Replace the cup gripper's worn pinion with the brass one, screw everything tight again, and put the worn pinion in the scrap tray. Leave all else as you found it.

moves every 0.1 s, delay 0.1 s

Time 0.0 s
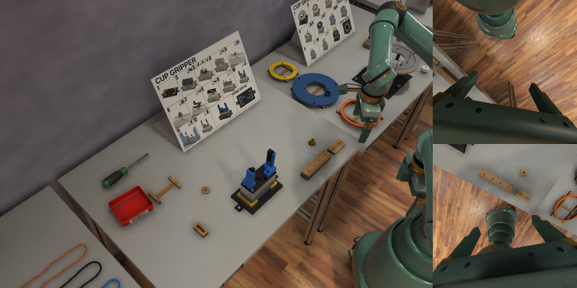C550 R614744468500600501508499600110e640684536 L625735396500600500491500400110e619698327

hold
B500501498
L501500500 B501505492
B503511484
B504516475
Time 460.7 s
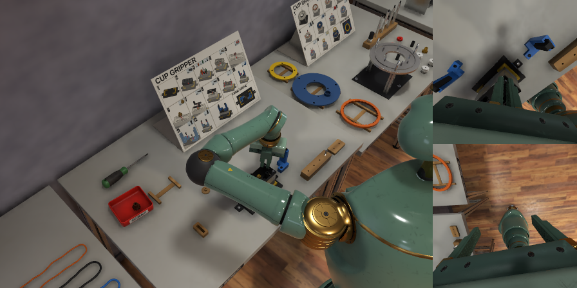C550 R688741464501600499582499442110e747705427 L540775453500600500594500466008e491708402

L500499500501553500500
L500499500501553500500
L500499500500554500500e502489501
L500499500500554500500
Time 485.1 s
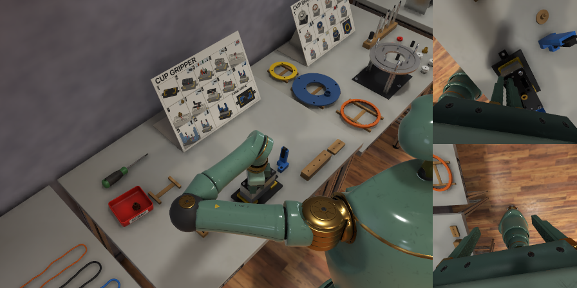C550 R688741464501600499582499442110e747705427 L528775429500600499509500600008e481716373

L500499500501554500500e501494501
L500499501500553500500
L500499501500554500500
L500499501501553500500
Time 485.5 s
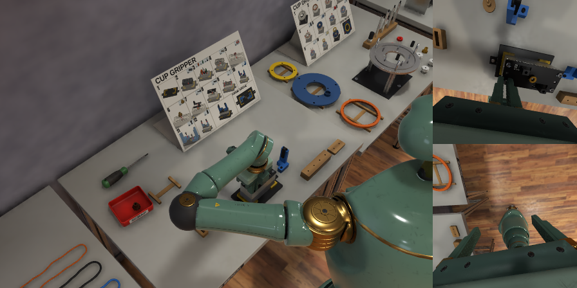C550 R688741464501600499582499442110e747705427 L528775429500600499580500560008e481714374

L501499501501553500500
L501499501500553500500
L501499501500554500500e499494500
L501499501501554500500
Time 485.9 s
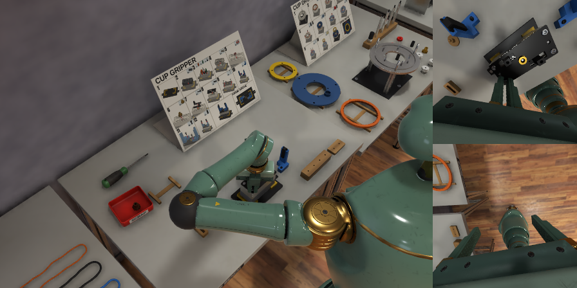C550 R687741464501600499582499442110e747705427 L528775429499600499598500483008e481713374

L501499500501553500500
L501499500500554500500
L501499500500553500500
L501499500500555499500
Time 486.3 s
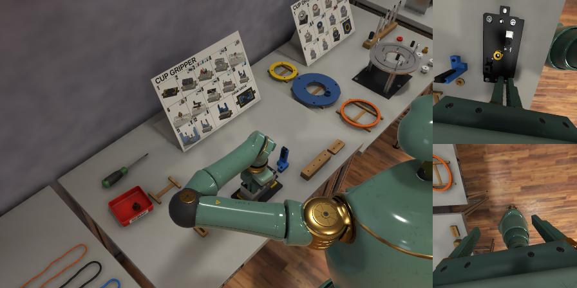C550 R687741464501600499582499442110e747705427 L527775429499600500554501416008e481711374

L501499500500554499500e501494501
L501499500500553500500
L501499500500553500500
L500499500500554500500
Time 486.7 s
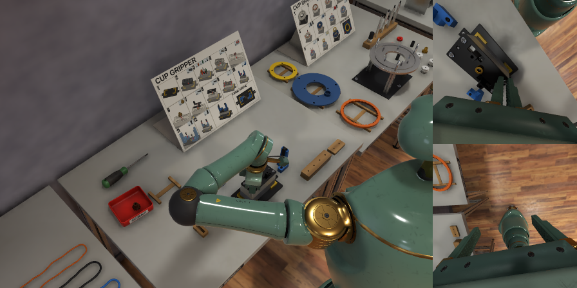C550 R687741464501600499582499442110e747705427 L527775429500600501473500404008e482709374

L500499500500550500500
L500499500500530500500
L500499500500510500500
hold
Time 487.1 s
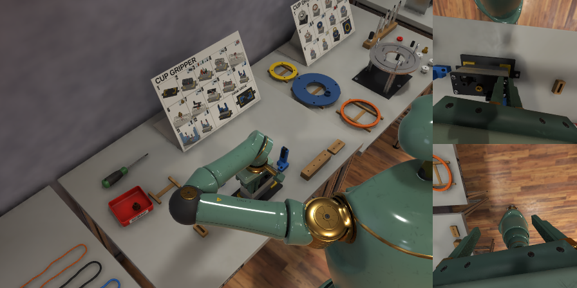C550 R688741464501600499582499442110e747705427 L527775429500600500419500442008e482709374

hold
L500499500500477500514
L501499500500454500506
L501499500500447500500
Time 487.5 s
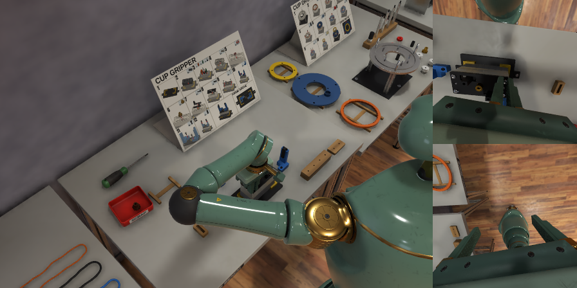C550 R688741464500600499582499442110e747705427 L527775429500600500427500431008e482709374

L500500500500446500500e500500500
L500500500500446500500
L500500499500446500500
L500500499500446500500
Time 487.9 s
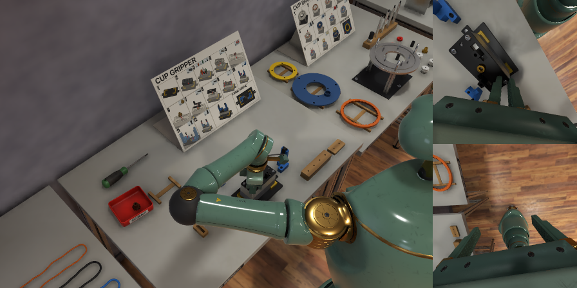C550 R688741464500600499582499442110e747704427 L527775429500600500501500400014e482710374

L500500499500446500500
L500500499500446500500
L500500499500446500500
L500500500500446500500
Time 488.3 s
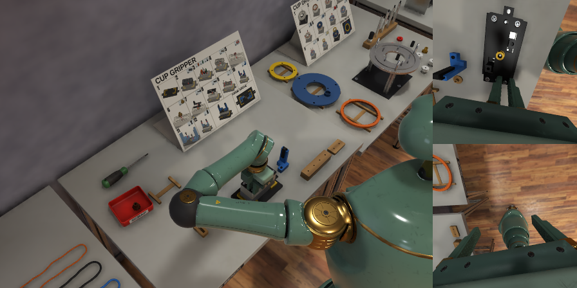C550 R688741464500600499582499442110e747704427 L527775429500600500575500433014e481712374

L500499500500446500500e501500502
L500499500500447500500
L501499500500447500500
L500500499500446500500
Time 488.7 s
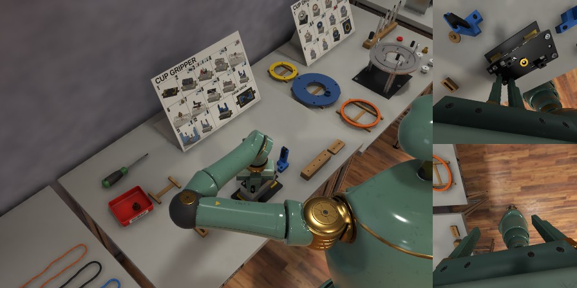C550 R688741464500600499582499442110e747705427 L528775429500600500600500510014e481713374

L500500499500447501500
L500500499500447500500
L501500500500446500500
L501500500500446500500e500501501
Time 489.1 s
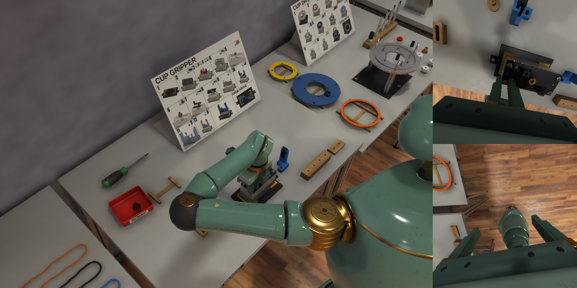C550 R688741464500600499582499442110e747705427 L528775429500600500560500580014e481715373

L500500500500447500500
L500499499500447500500
L500499499500450500500
L500500500500470500500
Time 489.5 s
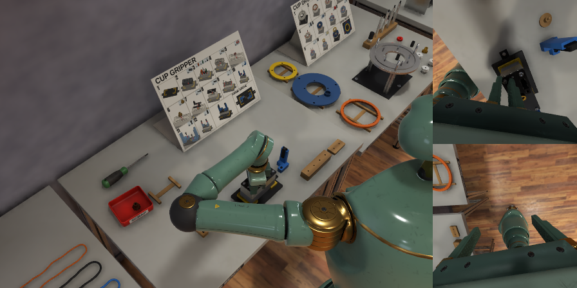C550 R688741464500600499582499442110e747705427 L528775429500600500481500598014e481716373

L500500500500493500486
L500500500500521500500
L500500499500544500500
L499500500500553500500
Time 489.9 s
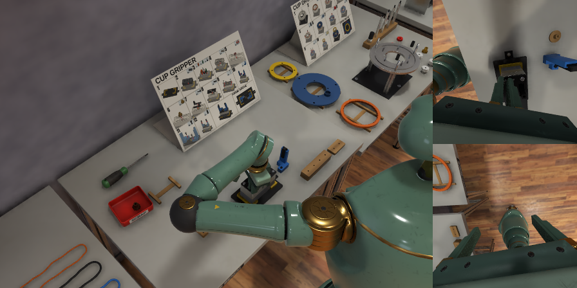C550 R688741464500600499582499442110e747705427 L528775430500600500469500595008e481717373

L499500500500554500500e501493502
L500500500500553500500
L500500500500554500500
L500500500500555500500
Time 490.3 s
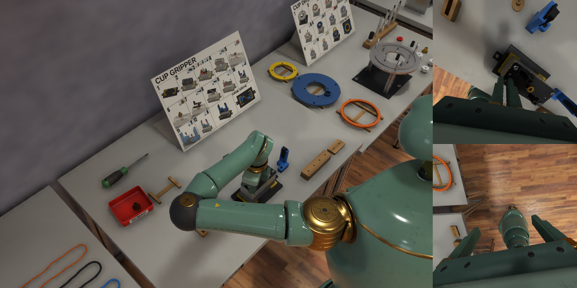C550 R688741464500600499582499442110e747704427 L528775429500600500548500588008e481714374

L500500500501553500500
L500500501501554500500
L500500501500554500500
L500500501500553500500
